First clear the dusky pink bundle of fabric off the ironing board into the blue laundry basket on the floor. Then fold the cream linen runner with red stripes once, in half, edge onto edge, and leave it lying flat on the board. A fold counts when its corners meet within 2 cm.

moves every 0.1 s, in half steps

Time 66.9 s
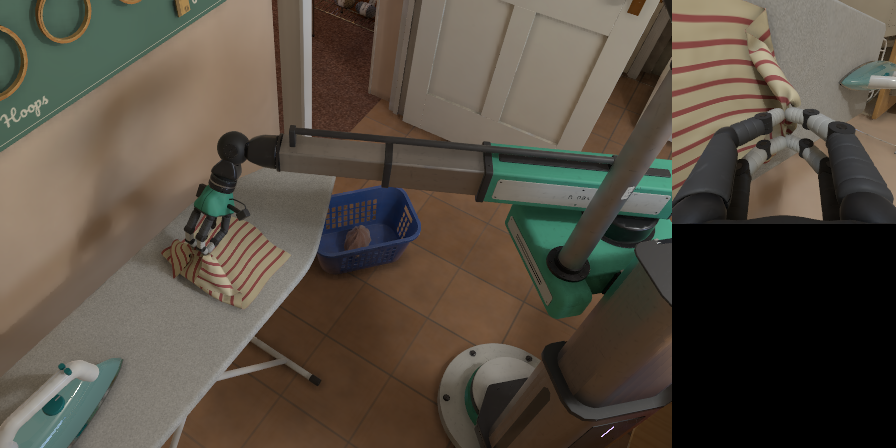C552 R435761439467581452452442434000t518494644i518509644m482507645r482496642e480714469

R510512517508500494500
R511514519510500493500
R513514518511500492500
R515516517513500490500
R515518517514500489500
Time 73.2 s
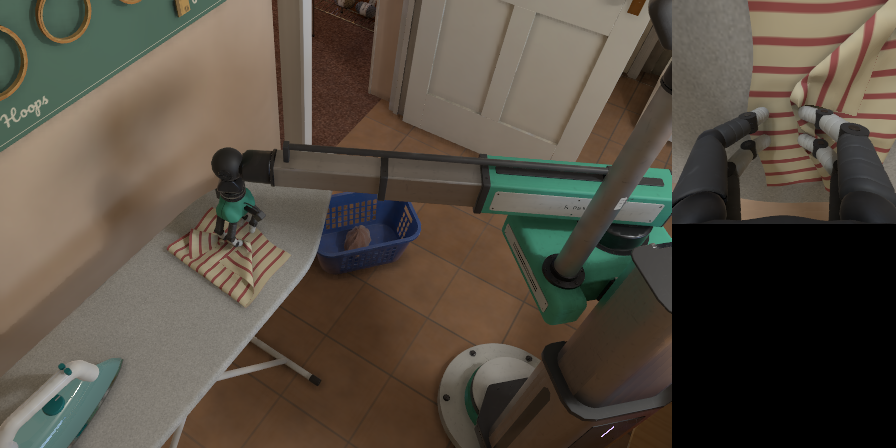C552 R452782463501600501443501418033t519476646i518524647m482524647r482476647e477721464

R514500519
R514500519
R515500521
R514500519
R511500514
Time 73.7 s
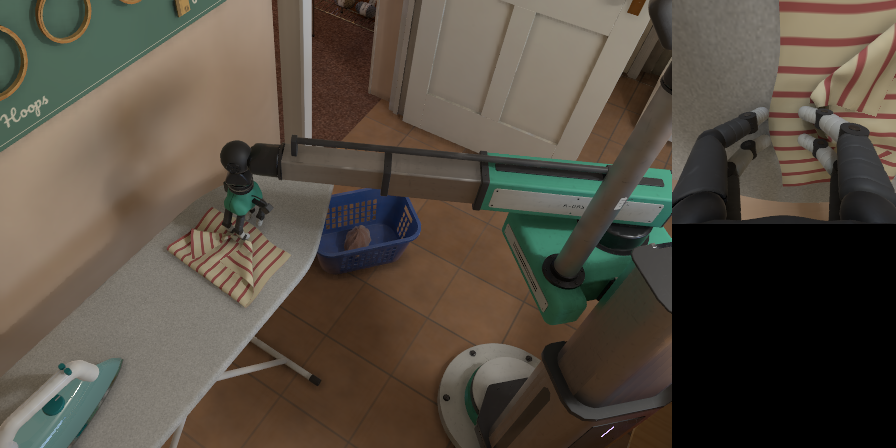C552 R456782468501600500443501418033t519476646i518524647m482524647r482476647e481721469

R506500508
hold
hold
hold
R500494500
R500482500e500482500
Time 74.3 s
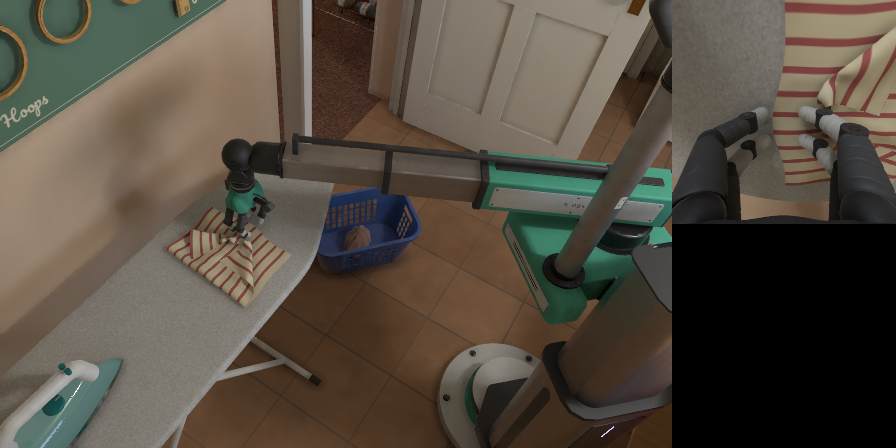C552 R457781469501600501443501418033t519476646i518524647m482524647r482476647e482721470

R500466500e500468500
R500456500e500458500
R500458500e500458500
R500472500e500472500
hold
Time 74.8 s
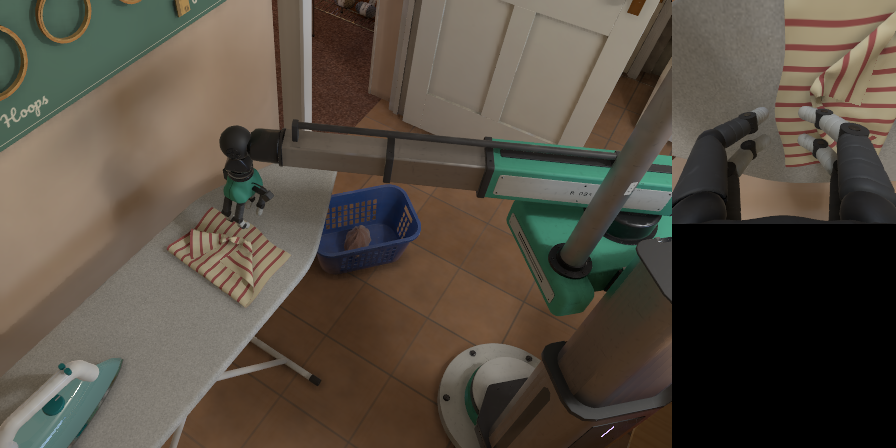C552 R457772469501600501443501418033t519476646i518524647m482524647r482476647e482711470

hold
R496502491499506498500t500501500i500498500m500498500r500502500
R494500482498512497500t500502500i500495499m500496499r500504499
R491500477496516495500t500508498i500487496m500488496r500513496
R489498476495520494500t500503500i500495499m500496499r500504499
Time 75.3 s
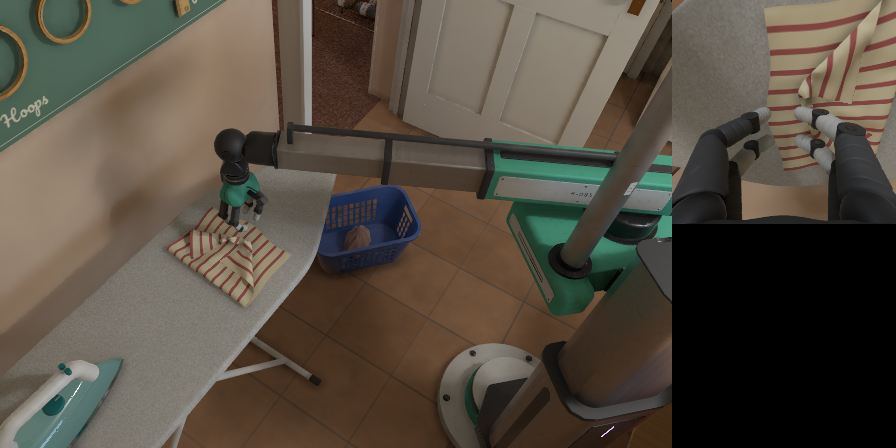C552 R455772465504600498435501424021t519481646i518517645m482518645r482483645e479711468

R490498473494522492500t500507498i500490497m500490497r500510497
R489498468492524493500t500497501i500506502m500505502r500494502
R488500467492526493500m500505502
R488498467492526493500
R489496466490528493500r500497501
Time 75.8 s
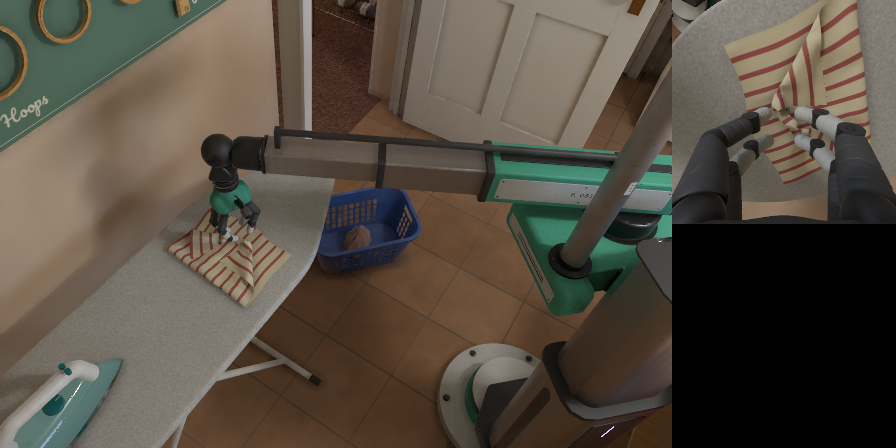C552 R451772457509599491420502440025t519479646i518520646m482520646r482479646e473711464

R489496466488528494500
R489496468489526496500
R489496468491526494500
R490494470491526494500
R490494470490526497500
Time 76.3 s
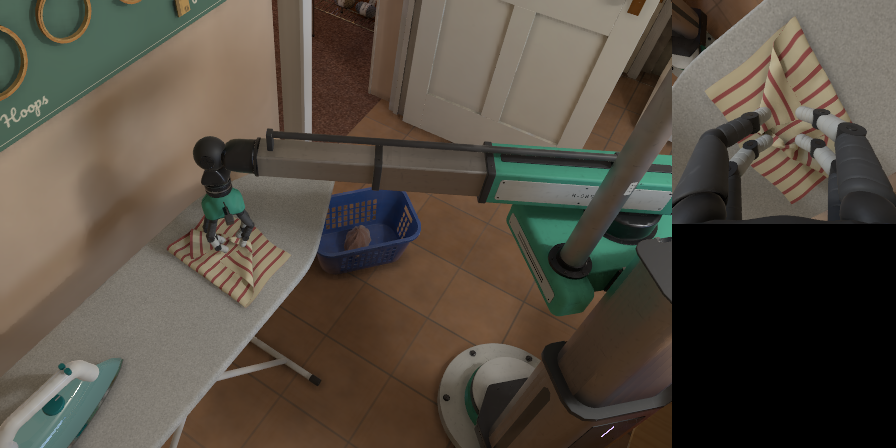C552 R447770447510597478406502465027t519479646i518521647m482521646r482478647e469711462

R490496473492524499500
R491496477492520499500
R492496479493518498500
R494496482493514498500
R496496488
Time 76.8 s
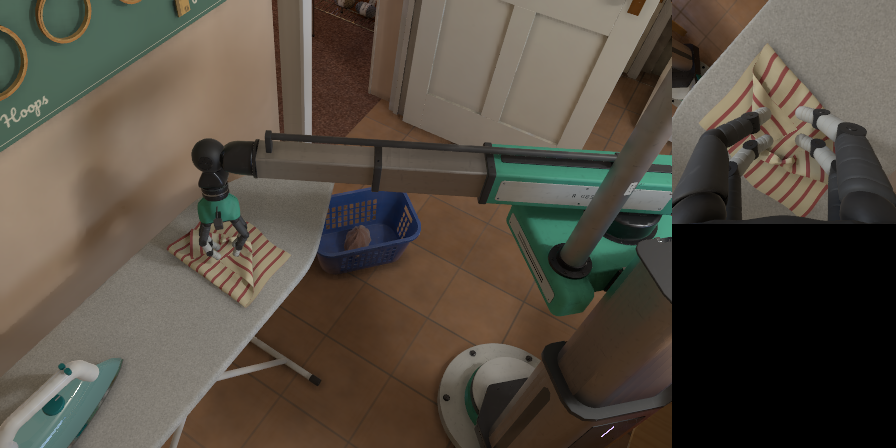C552 R445769442507595470402502481027t519479646i518521647m482521646r482478647e469711461

R499498498498502501500
R500500500
hold
R500500500
R504500502
R510500503
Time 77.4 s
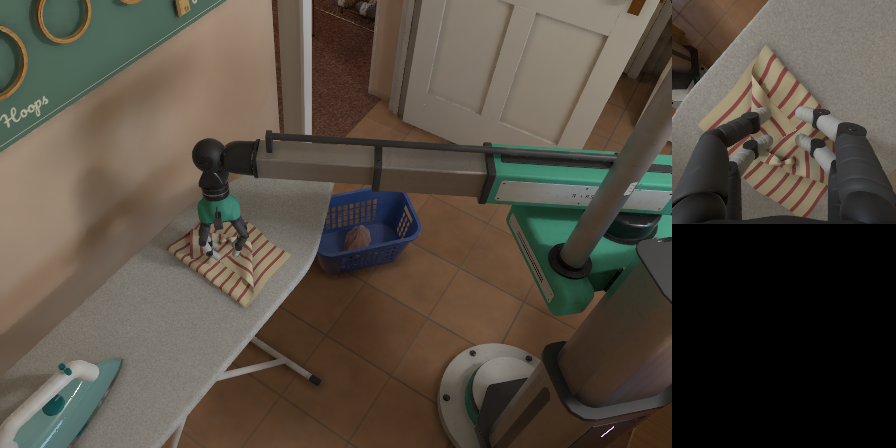C552 R445769442507595469402501482027t519479646i518521647m482521646r482478647e469711461

R508500504
hold
R500500500
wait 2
R500510500e499510498
R500526500e499526498
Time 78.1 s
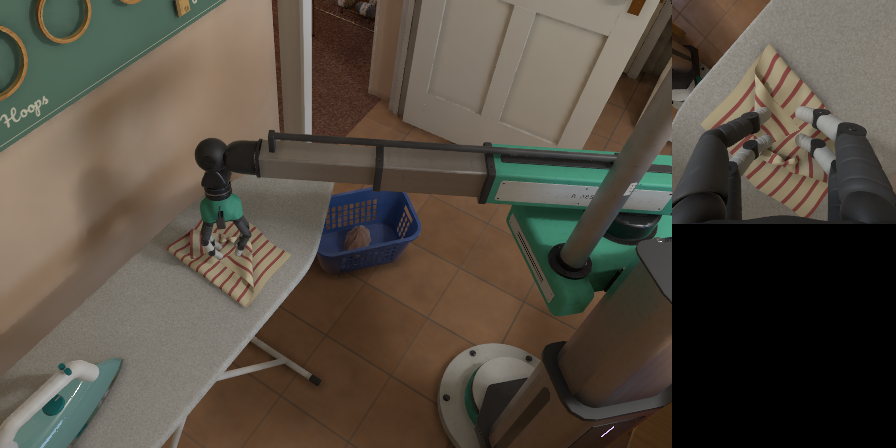C552 R446769442507595469402501482027t519479646i518521647m482521646r482478647e470712461

R500542500e500538497
R500548500e499544496
R500546500e499544498
R500536500e498538501
R500520500
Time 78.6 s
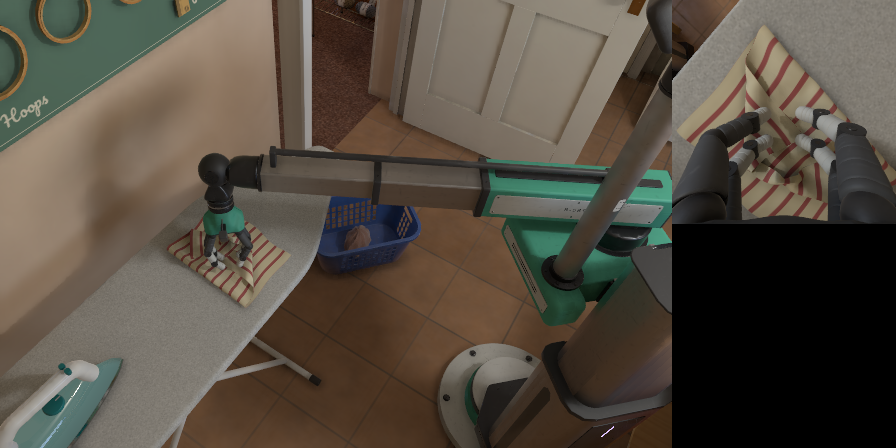C552 R446781442507595469402501482027t519479646i518521647m482521646r482478647e470723461

hold
hold
hold
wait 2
R500502500
hold
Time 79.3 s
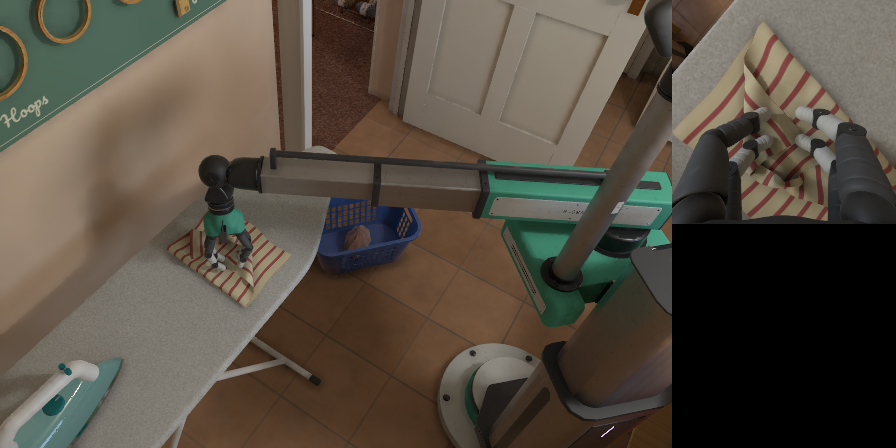C552 R446782442507595469402501482027t519479646i518521647m482521646r482478647e470724461

R500502500
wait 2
Rt500504500i500495500m500495500r500505500
hold
Rt500504500i500495500r500505500
Rt500504500i500495500m500495500r500505500
Rt500504500i500495500m500495500r500505500
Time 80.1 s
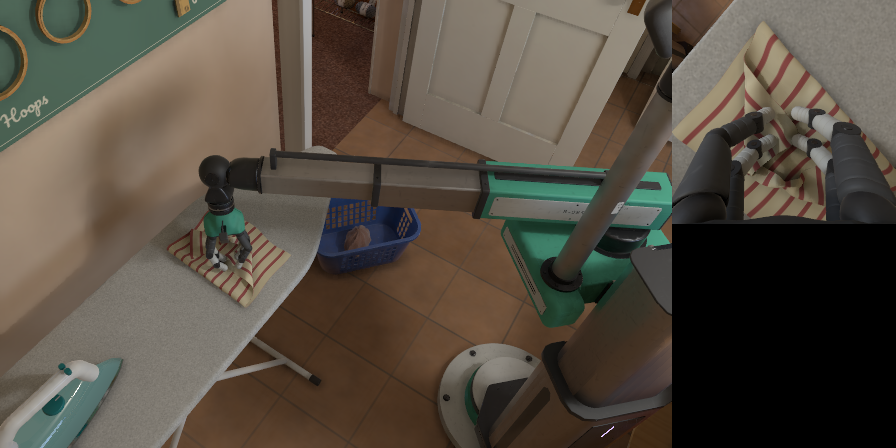C552 R446782442507595469402501482017t519483646i518516647m482516647r482484647e470724461

Rt500504500i500495500m500495500r500505500
Rt500504500i500495500m500495500r500505500
Rt500504500i500495500m500495500r500505500
Rt500504500i500495500m500495500r500505500
Rt500504500i500495500m500494500r500506500
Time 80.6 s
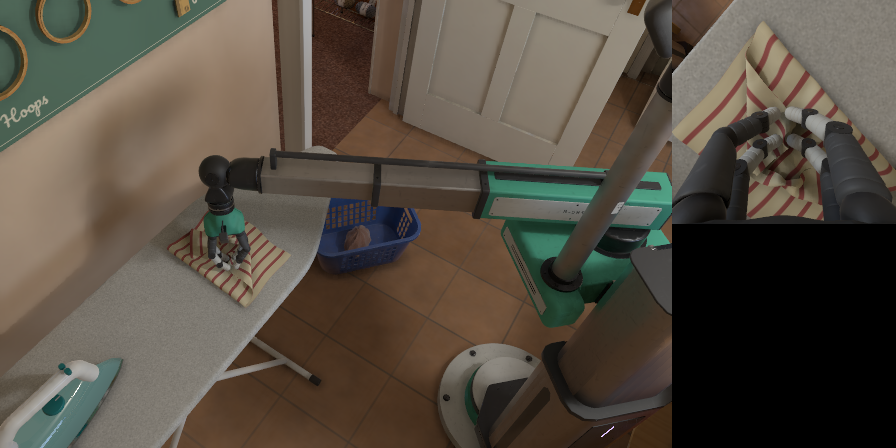C552 R446782442507595469402501482003t519490646i518509647m482510647r482490647e470724461

Rt500504500i500495500m500494500r500506500
Rt500504501i500495500m500494500r500506500
Rt500505500i500494500m500497499r500507499
Rt500506499i500494499r500503498
Ri500496498m500495498r500505498
Rt500506497i500491495m500489496r500510496
Rt500509496i500486493m500485494r500515494
Rt500509496
Rm500485494
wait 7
R500496500
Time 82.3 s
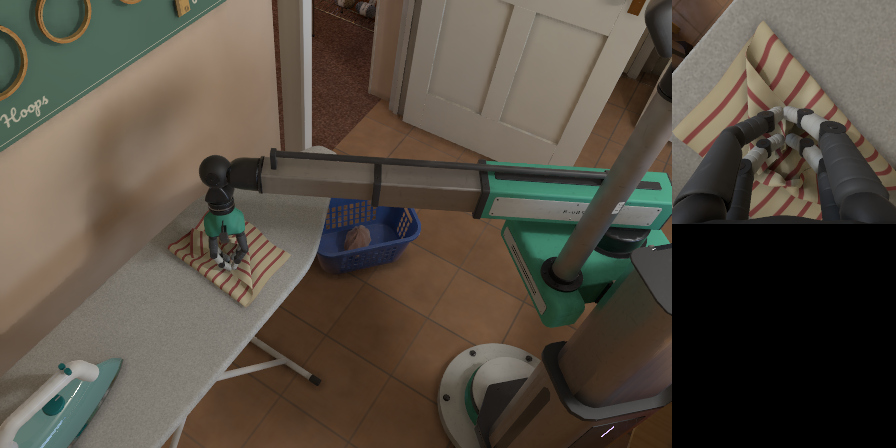C552 R446782442507595470402501482000t519494647i518505648m482509648r482493648e470724461

R500486500e497484500
R500476500e497476500
R500476500e497476500
hold
hold
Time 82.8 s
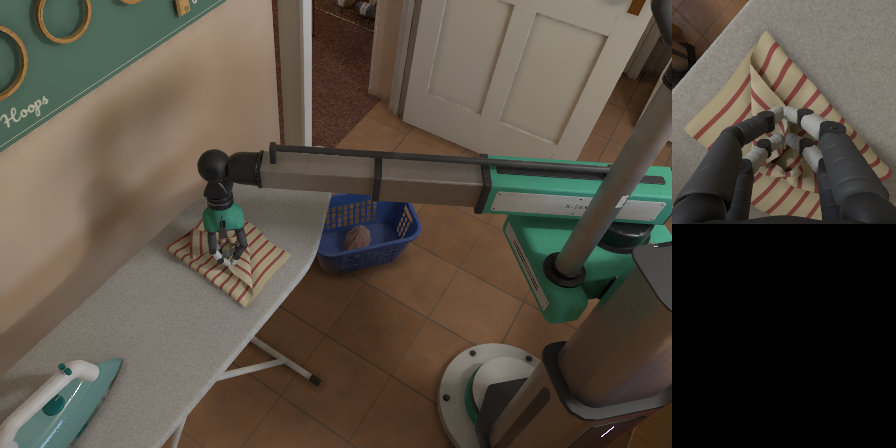C552 R446777442507595469402501482000t519494647i518505648m482509648r482493648e470720461

R500500500
hold
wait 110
R508500501501500504500
R518500501500500510500
R527498503498500514500
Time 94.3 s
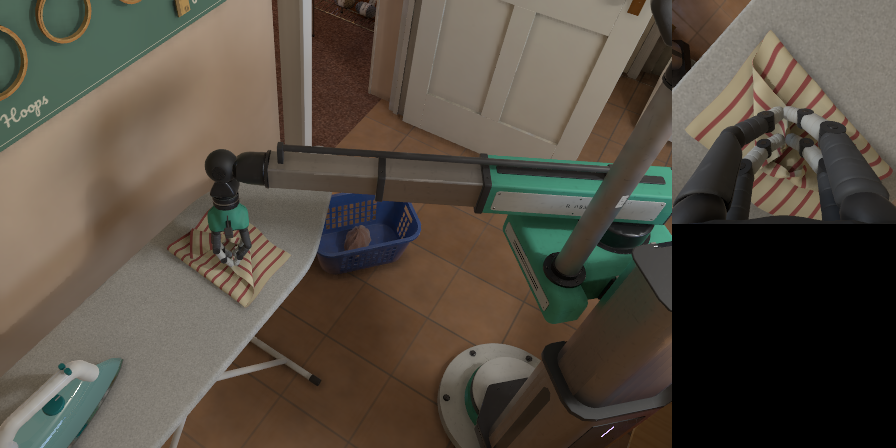C552 R448777442502595469402496482000t519494647i518505648m482509648r482493648e474720462

R528498504496500515500
R531496505495500516500
R534494505496500518500
R535494504497500517500
R536494501497500517500
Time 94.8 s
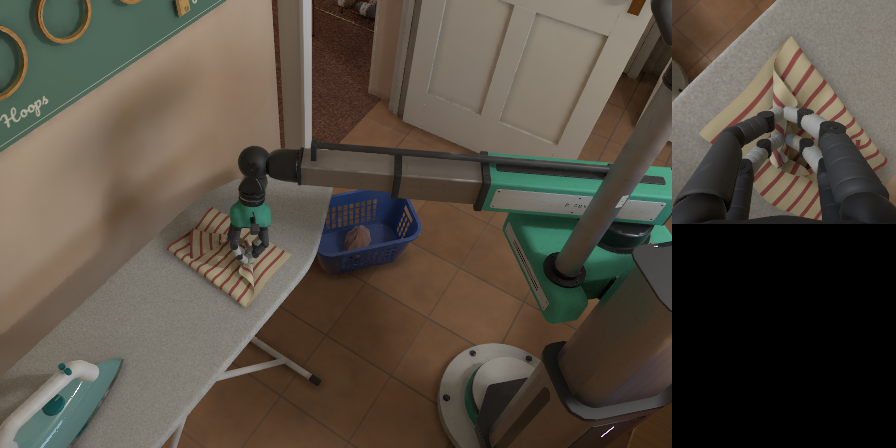C552 R457775443487593466404480482000t519494647i518505648m482509648r482493648e492720464

R534492502496500515500
R535492504498500514500
R532494503498500511500
R531494502499500508500
R528496501499502506500
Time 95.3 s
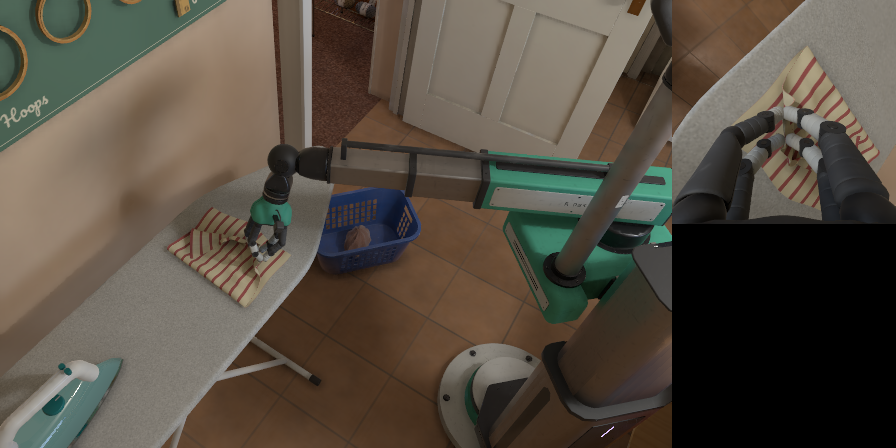C552 R466773444477590464407469483000t519494647i518505648m482509648r482493648e508720466

R527498503498500504500
R522498503500500503500
R517498503
hold
R503500500
hold
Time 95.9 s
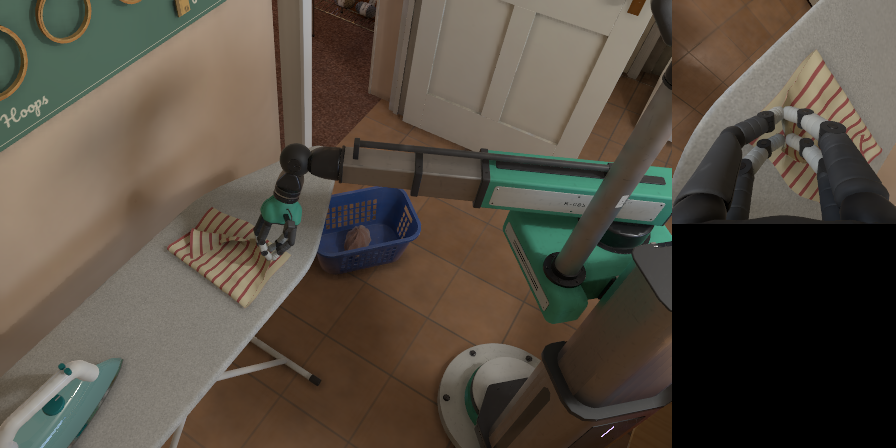C552 R471773445475590464407467483000t519494647i518505648m482509648r482493648e514720466

R500500500
hold
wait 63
R500508500e501508502
R500520500e501522502
R500530500e501530502
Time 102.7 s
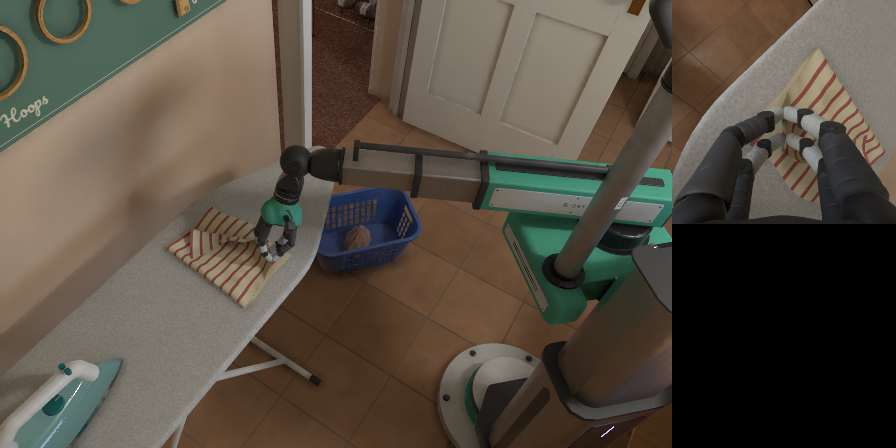C552 R471775445475590464407467483000t519494647i518505648m482509648r482493648e514722466

R500528500e501528502
R500514500
hold
hold
hold
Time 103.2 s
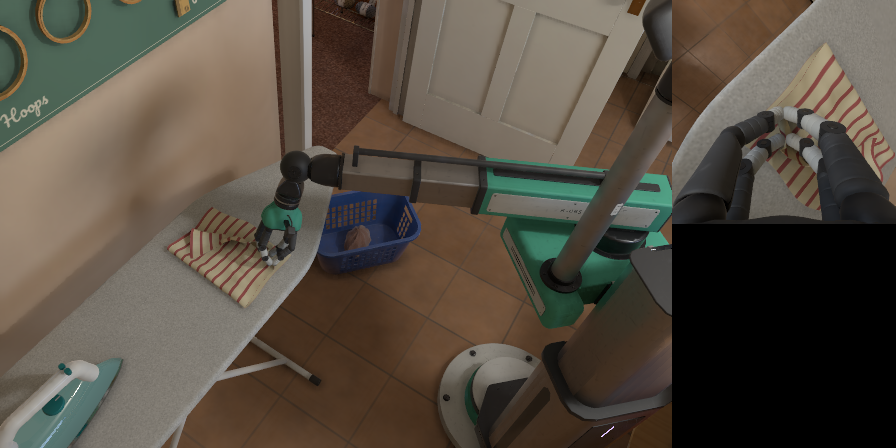C552 R471778445475590464407467483000t519494647i518505648m482509648r482493648e514725466

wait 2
R506502501
R511502502
R514500502
R511500502
R507500500
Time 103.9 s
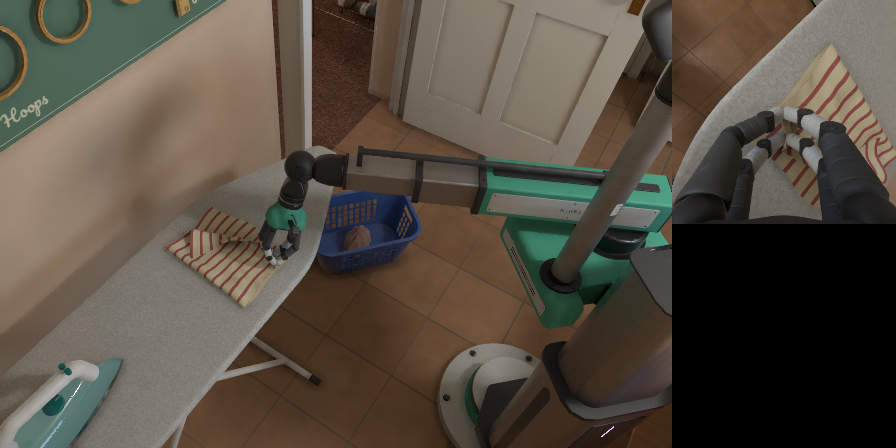C552 R473778445475590464407467483000t519494647i518505648m482509648r482493648e517725466

hold
R500500500
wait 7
Rt500506497i500489495m500487494r500511495
Rt500498498i500500497m500497496r500501497
Rt500489499i500510498m500507498r500491498
Rt500488500i500513499m500510499r500488499
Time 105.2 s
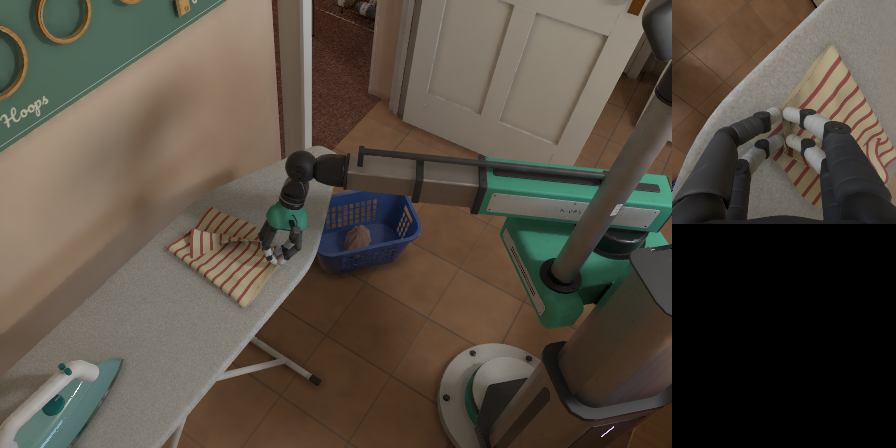C552 R474778445475590464407467483005t519488646i518509646m482511646r482490646e517725466

Ri500512501m500511500r500487500
Rt500495500m500506500r500493501
Rm500502500
hold
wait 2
R500496500
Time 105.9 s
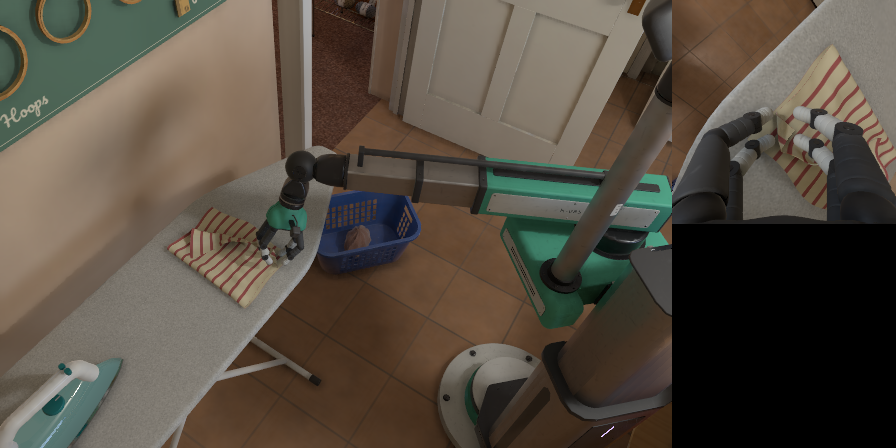C552 R474778445475590464407467483022t519481646i518518647m482519647r482481647e517725466

R500492500
R500490500
hold
hold
Rt500499500i500502500m500501500r500499500
Rt500491500i500510500m500509500r500491500
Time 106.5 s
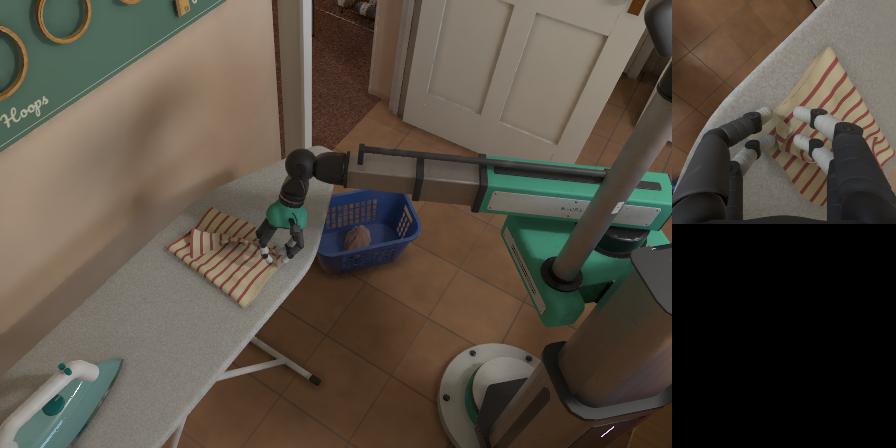C552 R474777445475590464407467483022t519481646i518518647m482519647r482481647e517724466

R500502497499500496500t500482500i500518500m500518500r500483500
R499506496502500489500t500483500i500517500m500517500r500483500
R498510494504500482500m500512500
R496512495505500476500
R495512496507500470500
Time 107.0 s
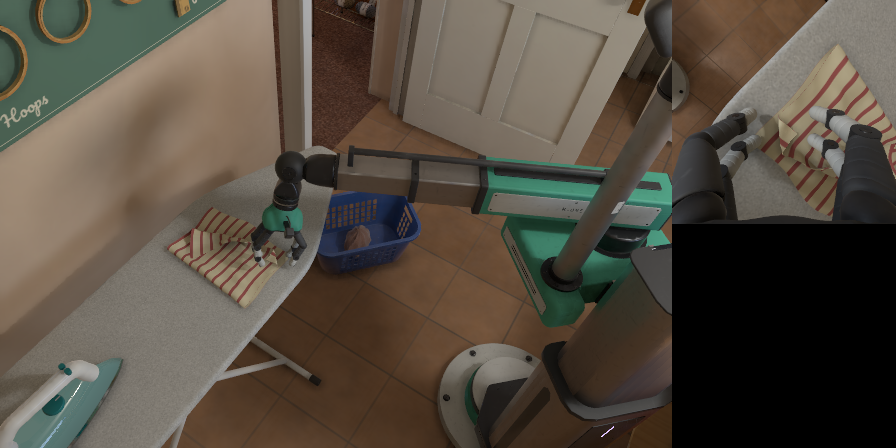C552 R474779444487593466404480482059t519462646i518537647m482537647r482464647e510724465

R495510496507500465500
R494506495505500469500r500497500
R496502498503500480500r500496500
R500500500r500498500
hold
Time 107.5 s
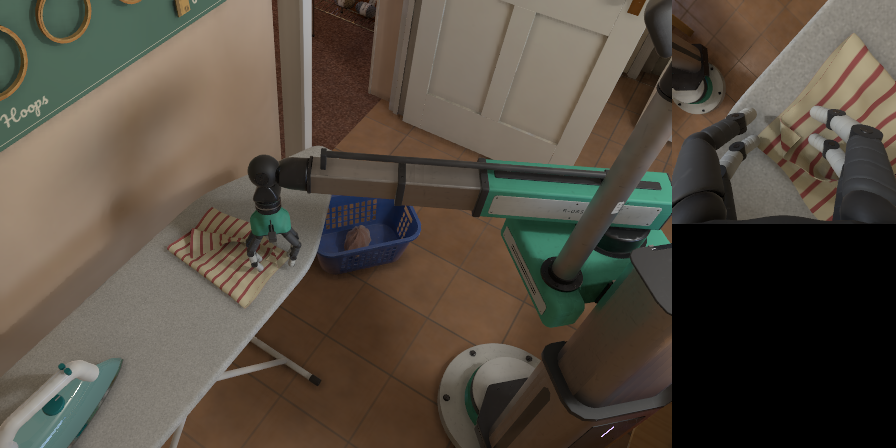C552 R473782443507595470402502482060t519462646i518537647m482538647r482462647e497724462

Rr500501500
Rr500501500
R507500502
R514500502
R518500504
R522500506
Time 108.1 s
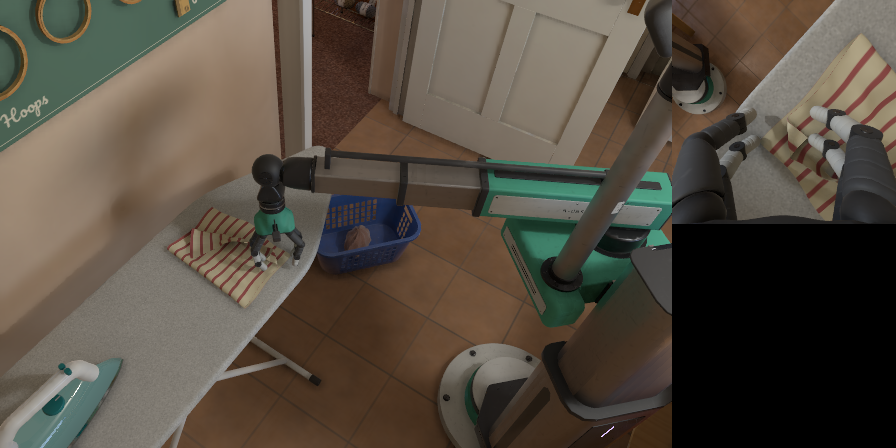C552 R475781444507595470402502482060t519462646i518537647m482538647r482462647e500724463

R525500507
R524500505
R525500507
R526500508
R525500507
